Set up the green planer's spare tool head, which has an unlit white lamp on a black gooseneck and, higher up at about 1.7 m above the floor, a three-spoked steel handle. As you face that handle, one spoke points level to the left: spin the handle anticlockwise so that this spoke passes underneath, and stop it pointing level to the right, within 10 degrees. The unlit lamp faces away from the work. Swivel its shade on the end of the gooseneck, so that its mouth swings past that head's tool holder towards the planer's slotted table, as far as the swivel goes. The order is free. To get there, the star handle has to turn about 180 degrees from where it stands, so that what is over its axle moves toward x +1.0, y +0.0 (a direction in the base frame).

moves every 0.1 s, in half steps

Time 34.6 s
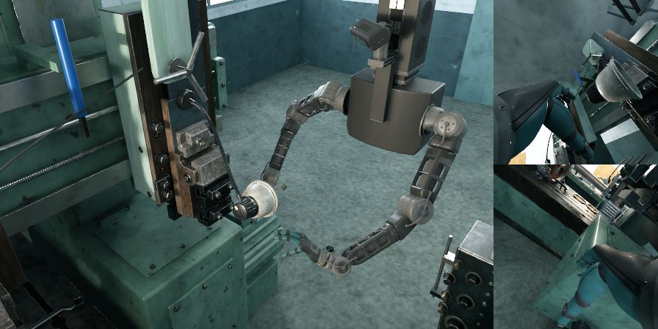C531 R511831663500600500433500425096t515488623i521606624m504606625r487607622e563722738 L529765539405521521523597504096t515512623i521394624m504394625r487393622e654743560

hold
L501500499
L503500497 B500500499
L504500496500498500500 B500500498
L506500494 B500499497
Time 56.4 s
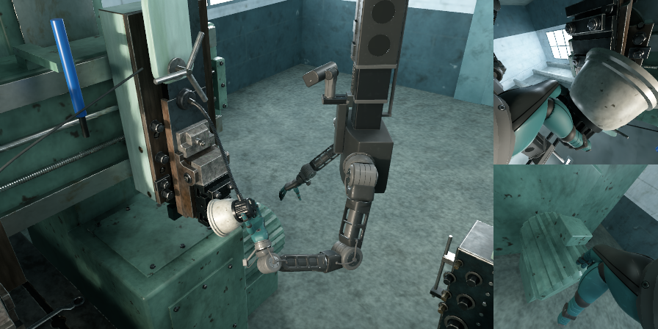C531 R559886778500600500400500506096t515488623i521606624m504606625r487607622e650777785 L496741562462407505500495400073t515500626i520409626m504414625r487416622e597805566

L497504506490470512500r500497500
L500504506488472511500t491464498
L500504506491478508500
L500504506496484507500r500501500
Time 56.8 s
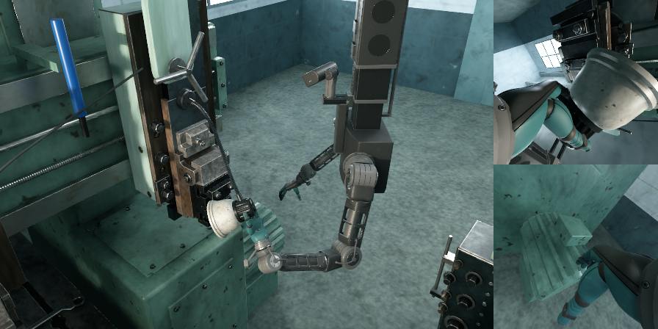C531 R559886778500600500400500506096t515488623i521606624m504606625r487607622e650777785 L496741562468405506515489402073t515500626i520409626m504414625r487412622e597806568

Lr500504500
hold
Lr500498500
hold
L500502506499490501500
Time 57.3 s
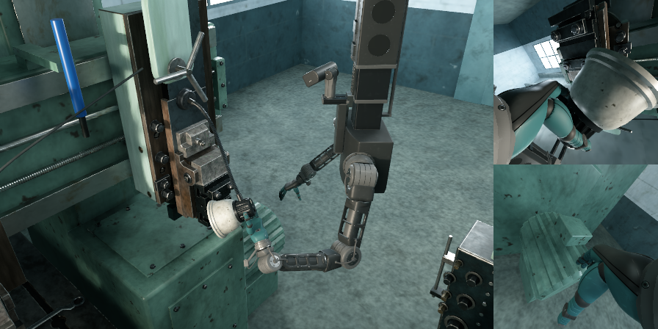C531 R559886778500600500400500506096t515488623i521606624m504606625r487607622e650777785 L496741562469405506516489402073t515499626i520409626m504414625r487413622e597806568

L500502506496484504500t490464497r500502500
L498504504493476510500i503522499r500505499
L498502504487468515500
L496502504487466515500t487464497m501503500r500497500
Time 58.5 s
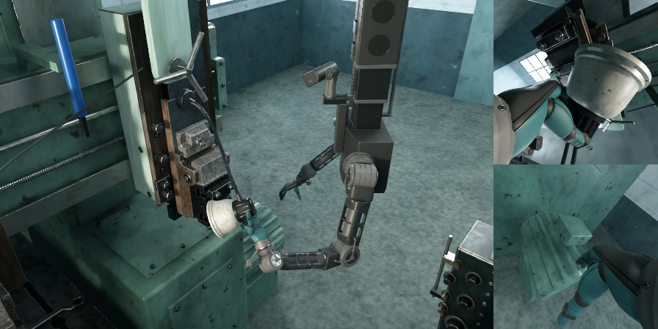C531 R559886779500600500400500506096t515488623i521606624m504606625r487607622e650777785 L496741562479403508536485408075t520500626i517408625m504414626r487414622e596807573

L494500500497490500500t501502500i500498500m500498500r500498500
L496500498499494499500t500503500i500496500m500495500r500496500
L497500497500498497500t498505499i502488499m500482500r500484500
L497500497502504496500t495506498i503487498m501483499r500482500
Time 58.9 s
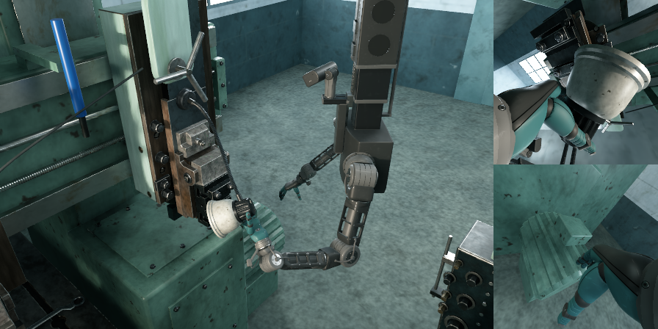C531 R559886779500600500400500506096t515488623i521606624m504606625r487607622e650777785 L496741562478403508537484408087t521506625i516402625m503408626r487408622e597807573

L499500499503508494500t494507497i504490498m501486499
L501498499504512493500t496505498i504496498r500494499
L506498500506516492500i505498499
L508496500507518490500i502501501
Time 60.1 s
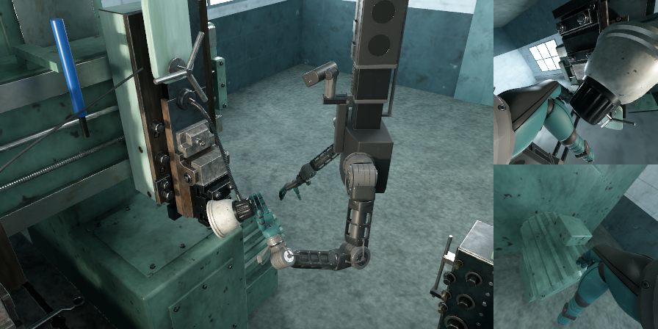C531 R559886779500600500400500506096t515488623i521606624m504606625r487607622e649777785 L508735561470405505522488403096t515513623i521394624m504394625r487393621e607808569

L547476486497500503500
L546476481494496506500
L544476477490492510500
L543476476483490514500
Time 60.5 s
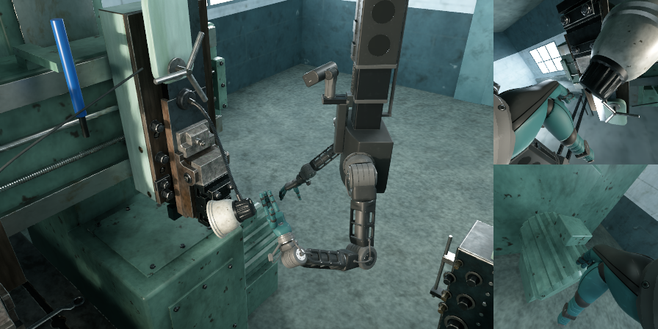C531 R559886779500600500400500506096t515488623i521606624m504606625r487607622e649777785 L518730557473404508525485404096t515513623i521394624m504394625r487393621e613807567

L537476475480488516500
L530478477480486516500
L525484479483488517500
L517488483486490514500
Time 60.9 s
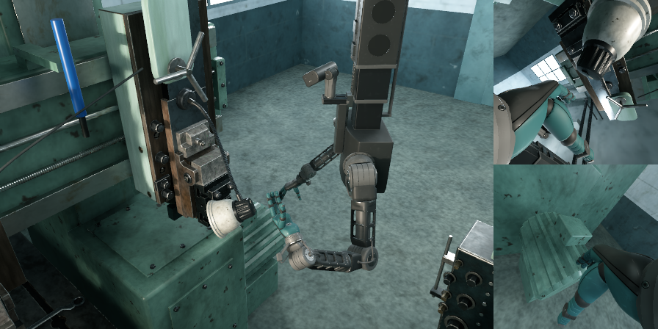C531 R559886779500600500400500506096t515488623i521606624m504606625r487607622e649777785 L526726553483404520536475410096t515513623i521394624m504394625r487393621e613806564

L509492489491492508500
L503496494496496504500
L501500499
hold
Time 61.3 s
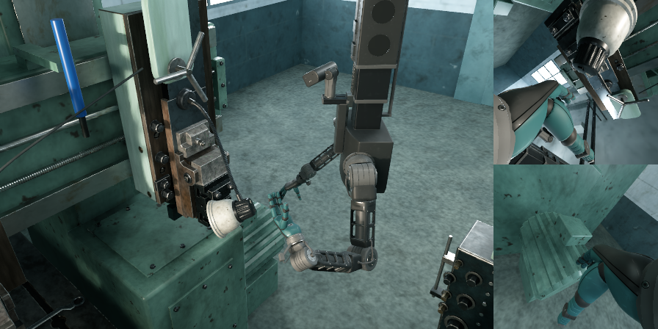C531 R559886779500600500400500506096t515488623i521606624m504606625r487607622e650777785 L527725551486404524540472413096t515513623i521394624m504394625r487393621e612805563

hold
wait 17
R500498500 L500498500
R500492500e500492500 L500492500e503492497
R500484500e500482500 L500484500e503482497
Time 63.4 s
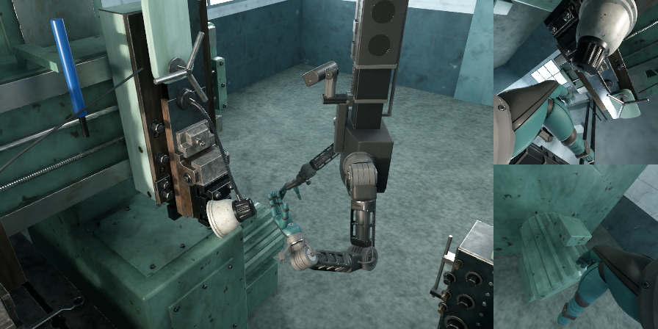C531 R559885779500600500400500506096t515488623i521606624m504606625r487607622e650777785 L527723551486404524540472413096t515513623i521394624m504394625r487393621e612804562

R500474500e499472499 L500474500e503472500
R500464500e499464499 L500464500e501464501
R500456500e500456500 L500456500e500458500
R500448500e503452503 L500448500e497456497
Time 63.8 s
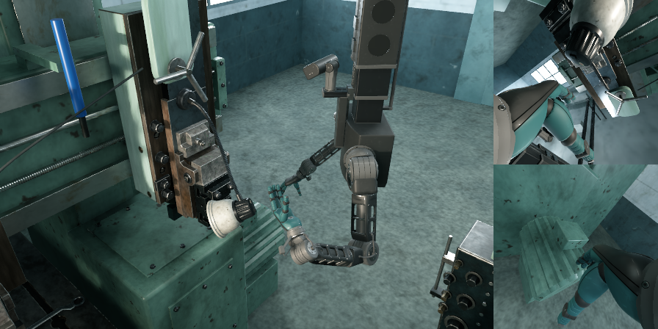C531 R559877779500600500400500506096t515488623i521606624m504606625r487607622e650769785 L527715551486404524540472413096t515513623i521394624m504394625r487393621e612797562

R500450500e503452503 L500450500e497456497
R500452500e501454501 L500452500e499456499
R500456500e500456500 L500456500e500456500
R500456500e500458500 L500456500e500456500
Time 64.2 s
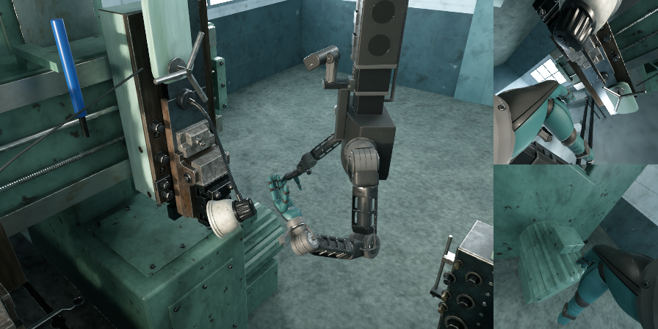C531 R559868779500600500400500506096t515488623i521606624m504606625r487607622e650759785 L527706551486404524540472413096t515513623i521394624m504394625r487393621e612788562

R500456500e500458500 L500458500e500458500
R500460500e500460500 L500460500e500458500
R500462500e499460499 L500462500e501460501
R500460500e500458500 L500460500e500458500
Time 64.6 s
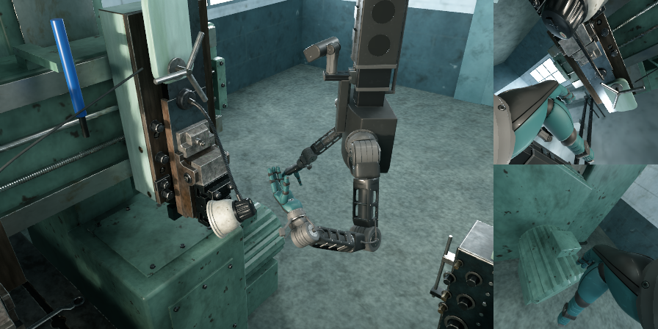C531 R559858779500600500400500506096t515488623i521606624m504606625r487607622e650750785 L527696551486404524540472413096t515513623i521394624m504394625r487393621e612779562

R499458501e500458500 L500460500e500458500
R499458501e500458500 L500458500e500458500
R500456500e500458500 L500456500e500458500
R500460500e500458500 L500458500e500458500
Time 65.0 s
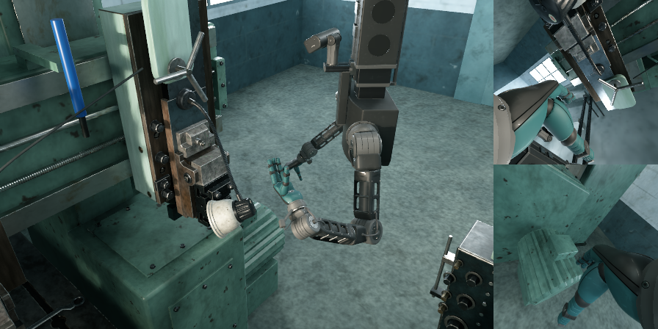C531 R559848779500600500400500506096t515488623i521606624m504606625r487607622e650741785 L527687551486404524540472413096t515513623i521394624m504394625r487393621e612770562

R500460500e500460500 L500460500e500458500
R500460500e500460500 L500460500e500460500
R500460500e500460500 L500460500e500460500
R500460500e500460500 L500460500e500460500
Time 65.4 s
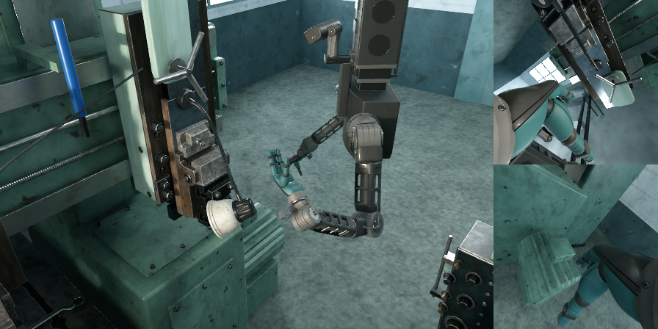C531 R559840779500600500400500506096t515488623i521606624m504606625r487607622e650733785 L527678551486404524540472413096t515513623i521394624m504394625r487393621e612761562

R500460500e500460500 L500460500e500460500
R500460500e500460500 L500460500e500460500
R500460500e500460500 L500460500e500460500
R500462500e499460499 L500462500e500460503
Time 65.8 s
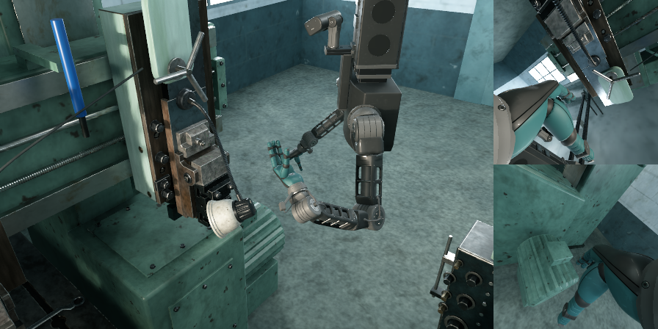C531 R559831779500600500400500506096t515488623i521606624m504606625r487607622e650724785 L527670551486404524540472413096t515513623i521394624m504394625r487393621e612752562

R500468500e496464496 L500470500e503460506
R500478500e496474496 L500480500e503468506
L500490500
R501498499
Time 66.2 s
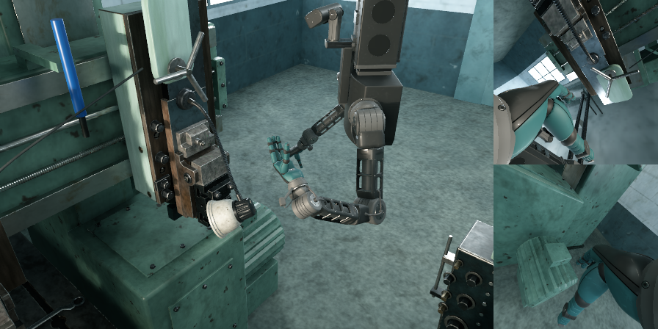C531 R559828779500600500400500506096t515488623i521606624m504606625r487607622e649719785 L527666551486404524540472412096t515513623i521394624m504394625r487393621e612746563

hold
L500496500
hold
hold
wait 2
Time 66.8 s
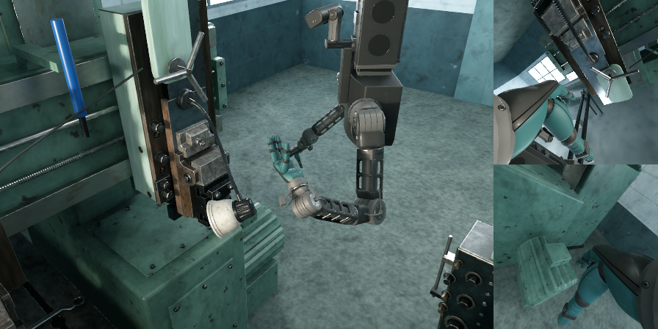C531 R559828779500600500400500506096t515488623i521606624m504606625r487607622e650719785 L527666551486404524540472413096t515513623i521394624m504394625r487393621e612746563

L493488504497498503500t500486502i500507501m500509500r500509500
L483474508493494507500t500482502i500512501m500513500r500513500
L473460512487492510500t500484501i500514500m500513500r500512500
L466450516484490512500t500488500i500511500m500512500r500512500
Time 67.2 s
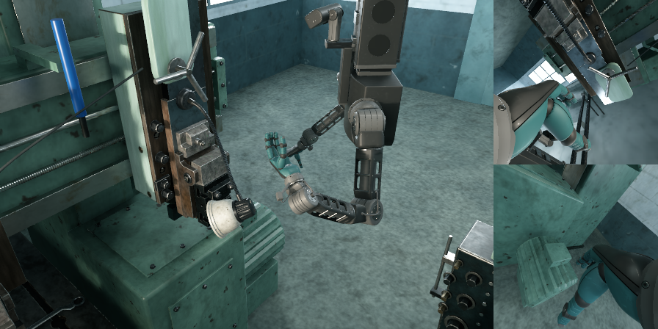C531 R559828779500600500400500506096t515488623i521606624m504606625r487607622e650719785 L524661553489405528544470415076t515497625i521406625m504406625r487405621e608745560

L458436520480486516500t500495500i500511500m500511500r500511500
L450426523475482521500t500495500i500506500m500505500r500505500
L450422523473480521500i500505500m500504500r500504500
L451424524473480521500t500493500i500501500m500501500
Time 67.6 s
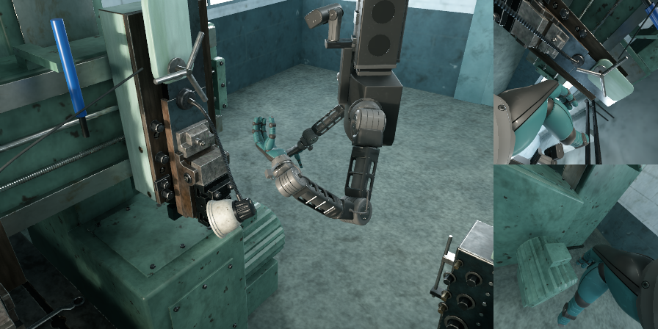C531 R559828779500600500400500506096t515488623i521606624m504606625r487607622e650719785 L514647558498410544558464427060t515490624i521416625m504415625r487414621e594737552

L453430526474482519500t499500500m499500500
L453432526475482521500t500494500i500504500m500502500
L454434524474482522500t500502500i500501500m500501500
L457436524473480521500
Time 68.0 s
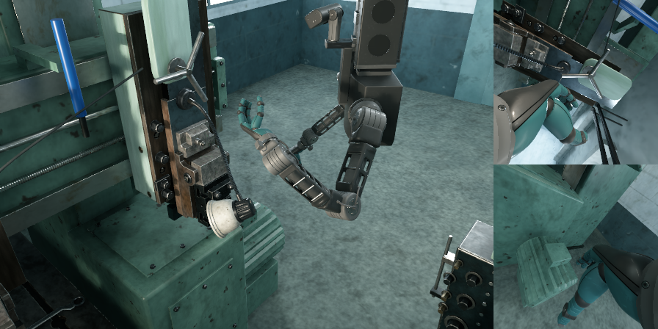C531 R559828779500600500400500506096t515488623i521606624m504606625r487607622e650719785 L505632565505421561573462443053t515486625i521419625m504417625r487416621e582725545

L458438526474480519500i500498500
L460442524474482519500
L461444523475482521500
L463446525474480522500
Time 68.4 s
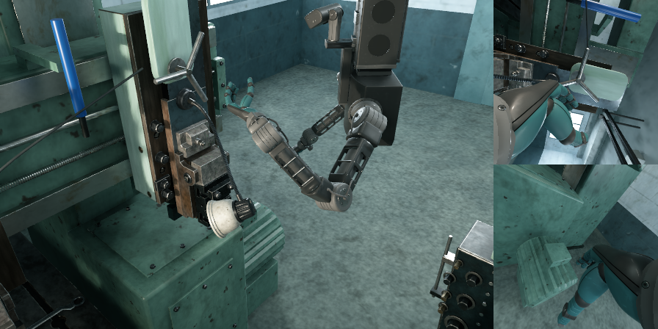C531 R559828779500600500400500506096t515488623i521606624m504606625r487607622e650719785 L496620570508435576585465461057t515489625i521417625m504417625r487416621e572712540

L464450526473480521500
L465450525474480519500
L467454523475482521500
L468456525474482522500
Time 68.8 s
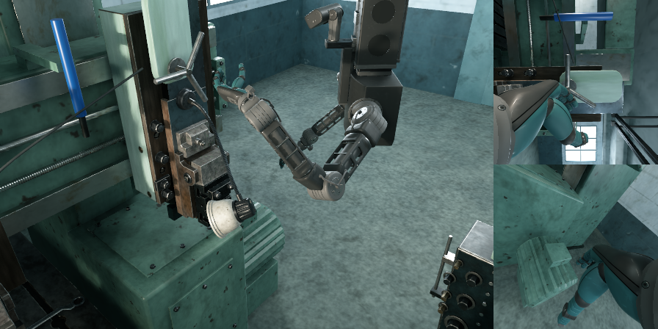C531 R559828779500600500400500506096t515488623i521606624m504606625r487607622e650719785 L488610576505452588594474480057t515489624i521417625m504417625r487416621e565700539

L470460526473480521500
L470460526474480519500
L471464525475482521500
L472468526474482522500
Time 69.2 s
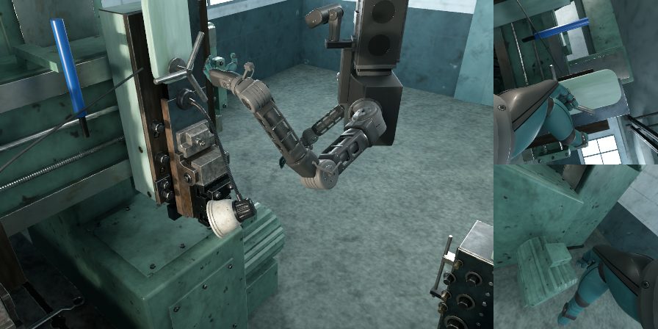C531 R559828779500600500400500506096t515488623i521606624m504606625r487607622e650719785 L482603582499471596599487497057t515489625i521417625m504417625r487416621e559690541

L475472526474480522500
L478472526474480522500
L478474526473482521500
L480478528474482519500
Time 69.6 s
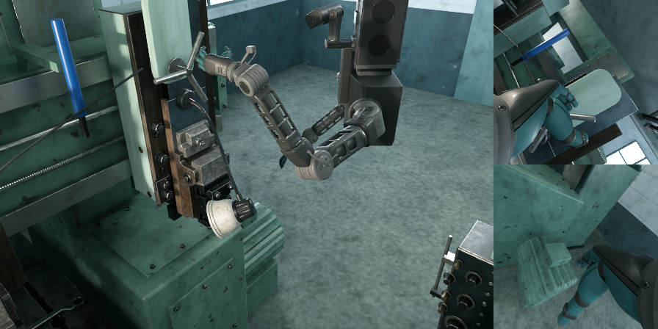C531 R559828779500600500400500506096t515488623i521606624m504606625r487607622e650719785 L476598588489489599599504512057t515489625i521417625m504417625r487416621e555682543

L481480526475482521500
L481484526474482522500
L482486528474482522500
L484490529474480522500
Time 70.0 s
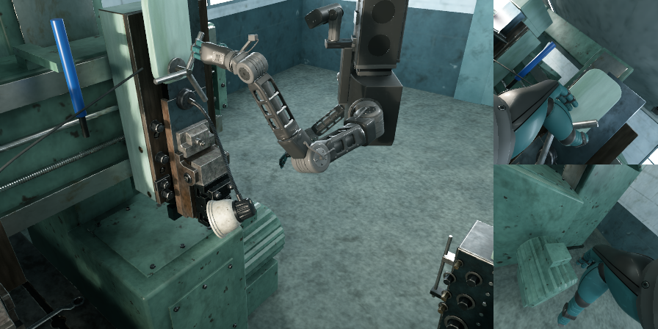C531 R559828779500600500400500506096t515488623i521606624m504606625r487607622e650719785 L472595593476506597595522522057t515489625i521417625m504417625r487416621e552677545

L485492528474480522500
L485496528475482521500
L488498525478484518500
L492500521481488515500
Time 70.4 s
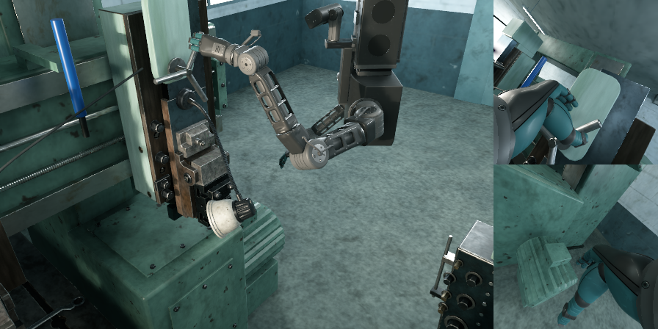C531 R559828779500600500400500506096t515488623i521606624m504606625r487607622e650719785 L468594599462518591587541528057t515489625i521417625m504417625r487416621e551675546

L494500514486490511500
L497500511488492508500
L498500507
hold
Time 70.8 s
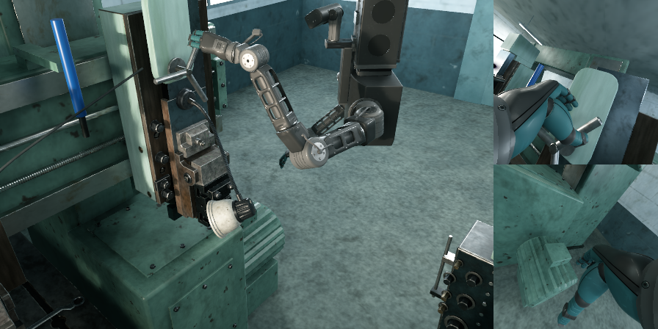C531 R559828779500600500400500506096t515488623i521606624m504606625r487607622e650719785 L467594601456523587582549529057t515489625i521417625m504417625r487416621e551674546

hold
L496502507t500495500i500505500m500505500r500505500
L493504515
L490506524t500495500i500505500m500505500r500505500
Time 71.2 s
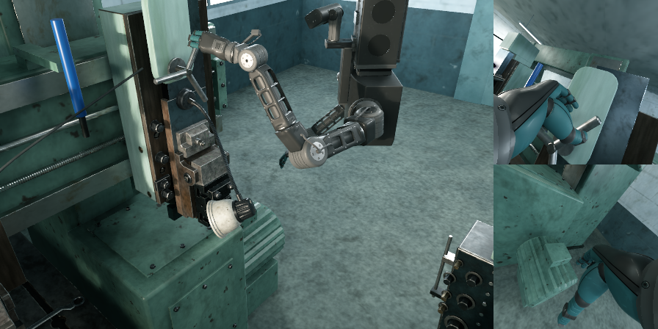C531 R559828779500600500400500506096t515488623i521606624m504606625r487607622e650719785 L466595603456523587582549529051t515486625i521421625m504420625r487420621e551674547

L488508528t500496500i500505500m500505500r500505500
L485510531499500501500t500496500m500505500r500505500
L485510531i500502500m500501500
L484508532t500487498i500507499m500503499
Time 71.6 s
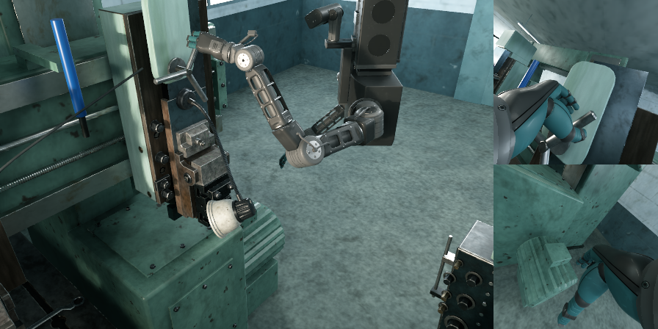C531 R559828779500600500400500506096t515488623i521606624m504606625r487607622e650719785 L463597610456523587582549529041t515481625i521425625m504425625r487425622e548674549

L485506531t500497500i500502500m500501500
L488506525t500501500i500499500
L492504518i500497501
L496502510
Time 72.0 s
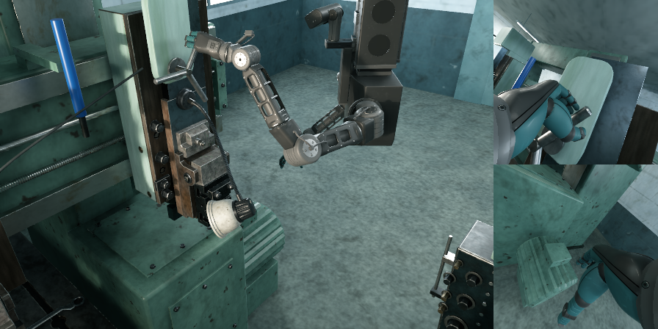C531 R559828779500600500400500506096t515488623i521606624m504606625r487607622e650719785 L461598615456523587582549529039t515479624i521426626m504426625r487426622e546674552

hold
Lt500501500
hold
Lt500495500i500507499m500505500r500505500
hold
Li500506500m500505500r500505500
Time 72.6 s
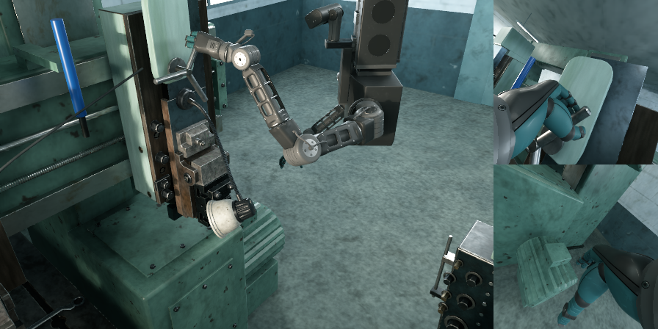C531 R559828779500600500400500506096t515488623i521606624m504606625r487607622e650719785 L461598615456523587582549529030t515476624i521432625m504430625r487430622e546674552

Lt500496500i500504500m500505500r500505500
Lt500496500i500504500m500505500r500505500
Lt500496500i500505500m500505500r500505500
Lt500496500i500505500m500505500r500505500
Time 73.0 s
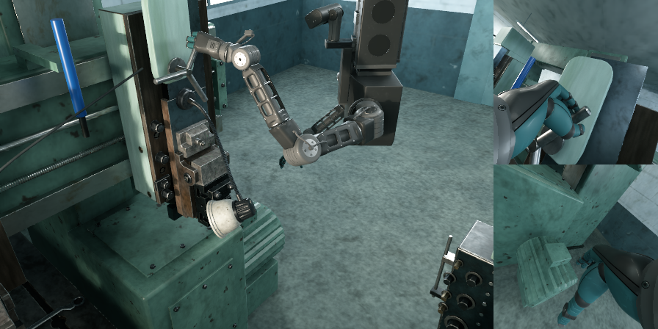C531 R559828779500600500400500506096t515488623i521606624m504606625r487607622e650719785 L461598615456523587582549529021t515472624i521437625m504436625r487435622e546674552

Lt500496500i500505500m500505500r500505500
Lt500496500i500505500m500501500r501500500
Lt500496500i500501500m500499500r500499500
Lt500493498i500505498m500503499r500502499
Lt502480493i499512495m500508497r500504499
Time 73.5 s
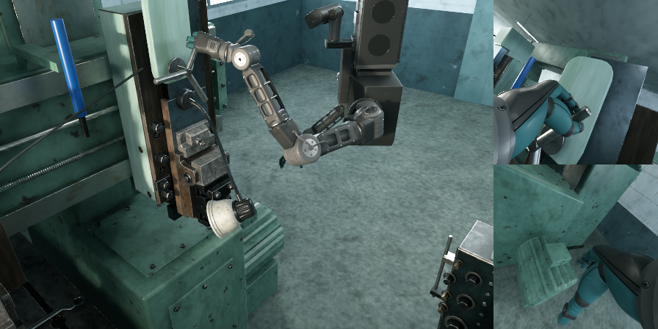C531 R559828779500600500400500506096t515488623i521606624m504606625r487607622e650719785 L460598615456523587582549529015t515468624i521439626m504437626r487436622e546674552

Lt503469486i499520492m500512495r501506498
L500500500t504466484i499522491m501512495r501507498
Lt504467484m501512495
hold
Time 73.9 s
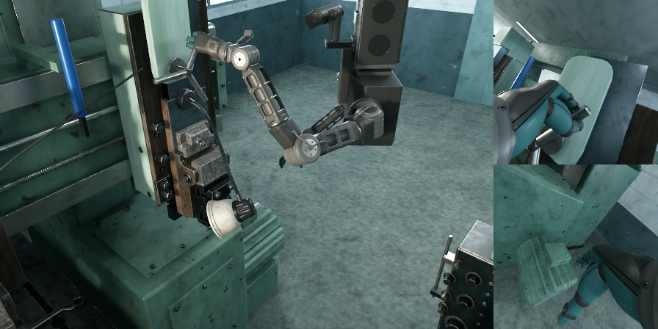C531 R559828779500600500400500506096t515488623i521606624m504606625r487607622e650719785 L460598616456523587582549529010t516465623i523441625m505440625r488437622e546674553

hold
hold
hold
L499496490506500497500
L495492486510500493500
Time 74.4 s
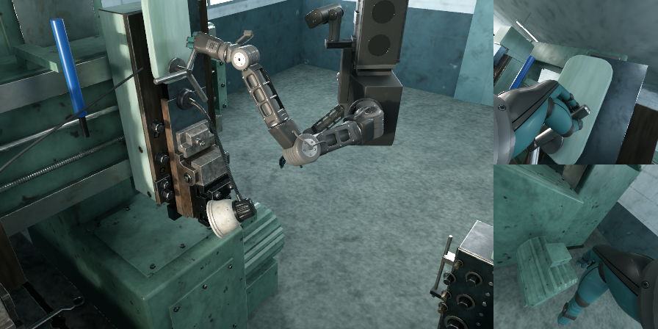C531 R559828779500600500400500506096t515488623i521606624m504606625r487607622e650719785 L460598616456523587583548529008t516464623i523442625m505441625r488437622e546674553

L489488480514500489500
L486486474517498483500r500507498
L481484468523498478500
L478484466529498475500
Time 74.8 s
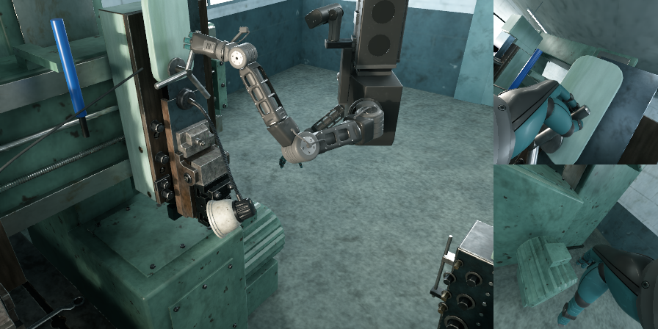C531 R559828779500600500400500506096t515488623i521606624m504606625r487607622e650719785 L457596613459517590587535534007t516464623i523443625m505442625r488438622e545672555

L475488463530498474500
L474490461530498474500e491490514
L474492461530498474500
L474496461530498474500
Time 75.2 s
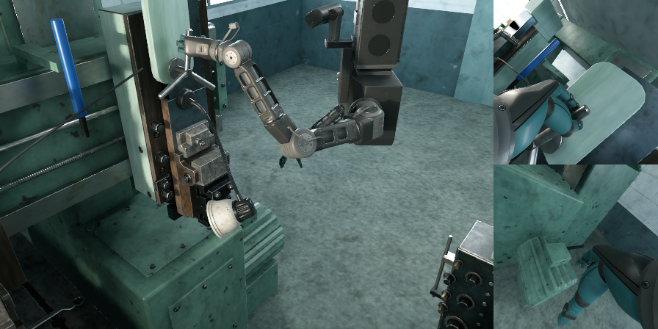C531 R559828779500600500400500506096t515488623i521606624m504606625r487607622e650719785 L452594608461504592592511539006t515464623i523444624m505442624r487439621e543670558

L474500458529498472500
L474504458529500472500
L476506460530500474500
L476510460532498472500
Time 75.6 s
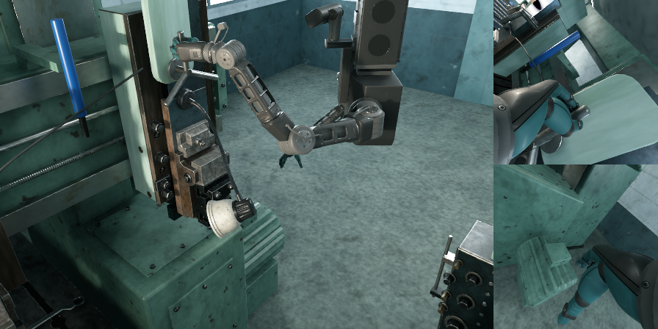C531 R559828779500600500400500506096t515488623i521606624m504606625r487607622e650719785 L447594602461492592591485538006t515464623i523444624m505442624r487439621e542668559

L476514460530498471500t505469485r501507497
L477516461529498472500
L477518464529498472500
L477522464529498472500
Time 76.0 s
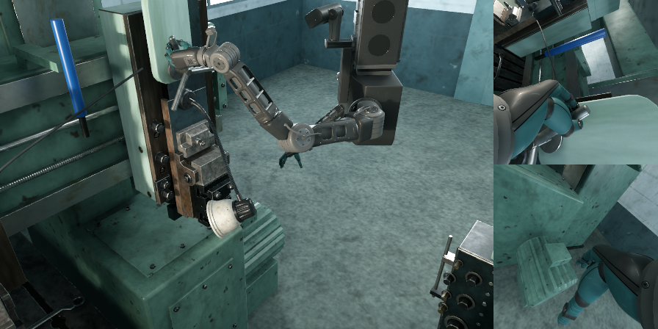C531 R559828779500600500400500506096t515488623i521606624m504606625r487607622e649719784 L442596596458481589586460533006t516464623i523444624m505443624r488439621e542666561

L480524464529500472500
L481526466530500471500
L482530467530498471500
L484532468529498472500
